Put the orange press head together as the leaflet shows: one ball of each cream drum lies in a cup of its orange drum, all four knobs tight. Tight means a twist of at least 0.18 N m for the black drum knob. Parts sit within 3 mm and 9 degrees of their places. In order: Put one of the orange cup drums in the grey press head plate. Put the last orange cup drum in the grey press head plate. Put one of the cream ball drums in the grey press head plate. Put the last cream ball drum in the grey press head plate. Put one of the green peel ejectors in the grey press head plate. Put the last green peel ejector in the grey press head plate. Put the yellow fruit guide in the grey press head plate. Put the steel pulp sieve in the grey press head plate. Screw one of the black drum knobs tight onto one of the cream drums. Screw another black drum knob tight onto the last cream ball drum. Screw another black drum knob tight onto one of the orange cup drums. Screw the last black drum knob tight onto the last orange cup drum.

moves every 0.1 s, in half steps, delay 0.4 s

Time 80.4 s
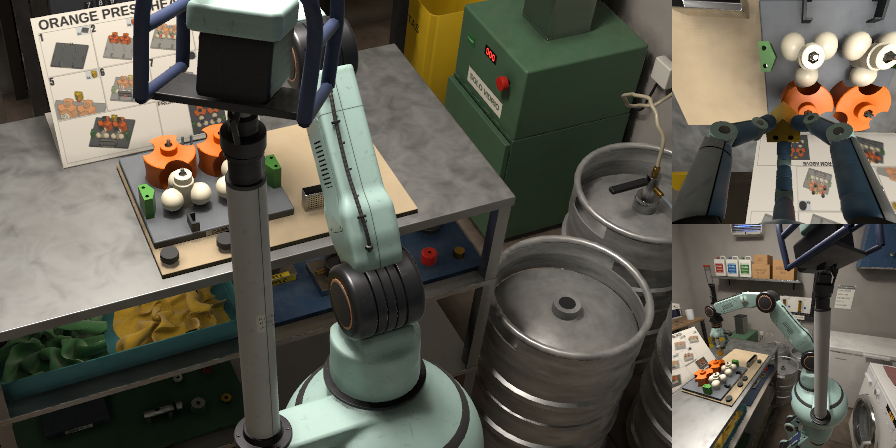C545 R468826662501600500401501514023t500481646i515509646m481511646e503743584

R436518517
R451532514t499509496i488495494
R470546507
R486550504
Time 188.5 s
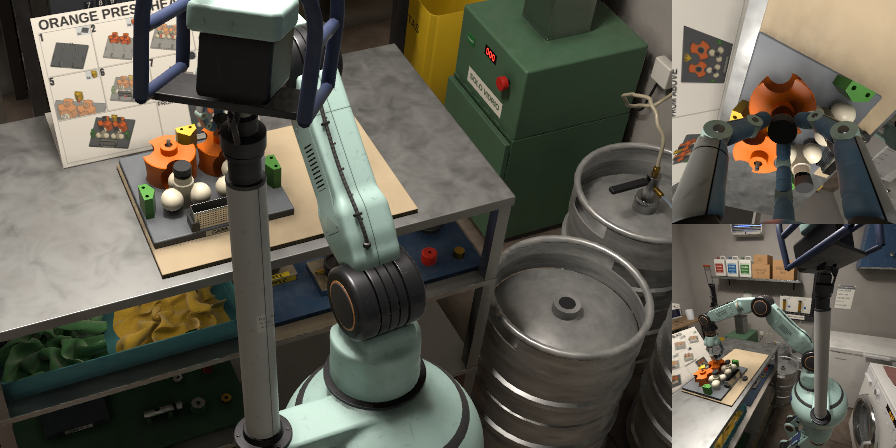C545 R459836661500600500529500404031t500474647i520511647m480511646e497748587

R500508500
Rt500510496i492493496m507495497
Ri491492495m508494496
Rt500511496i490491495m510493496
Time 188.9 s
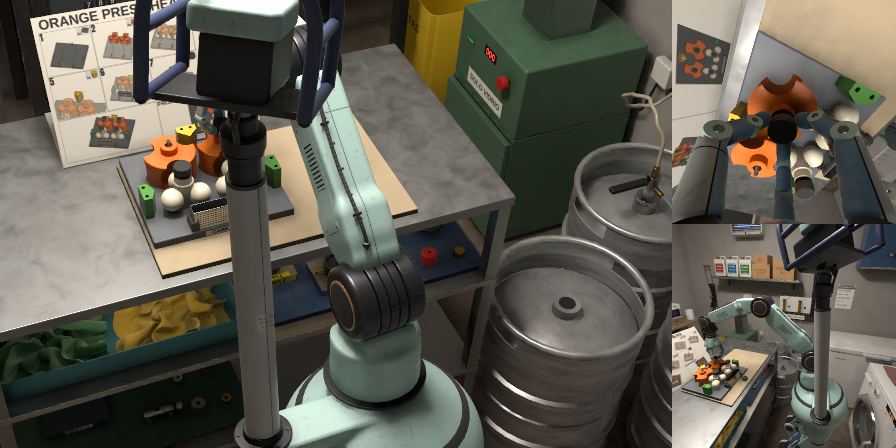C545 R459839660500600500529500404031t500474647i520511647m480511646e497749587

Ri489491494m510493495
R501502498500524500500
R501502498500564500500
R500500500498592499500i489493495
R502502501498602499500
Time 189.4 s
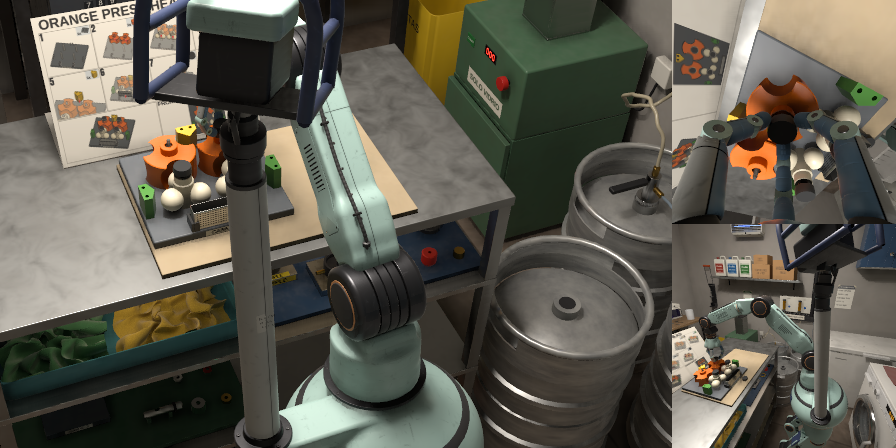C545 R459839661500600500529500404031t500475647i520510646m480511646e497749587

R502502501501604498500
R503500499501604498500t500512495m510491495
R502502501500602500500
R502502501500602500500
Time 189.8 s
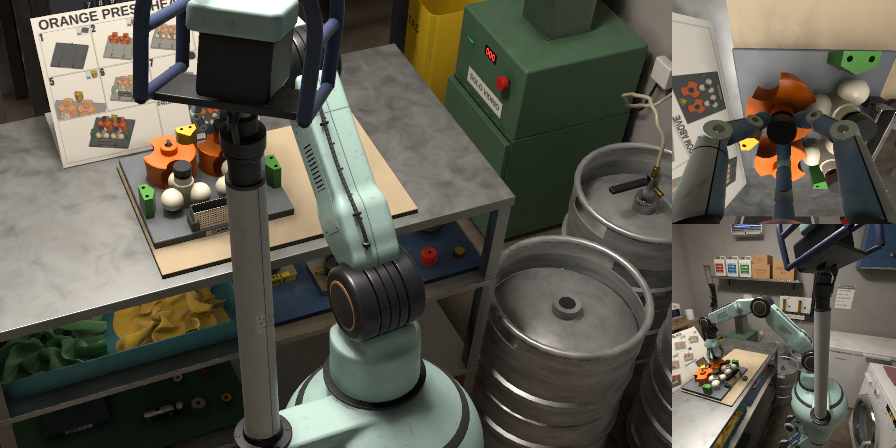C545 R459840660500600500478500402031t500475647i520509646m480511646e497749587

R503502499500604500500
R503502499500602500500
R504502499500602500500
R504502499498604499500
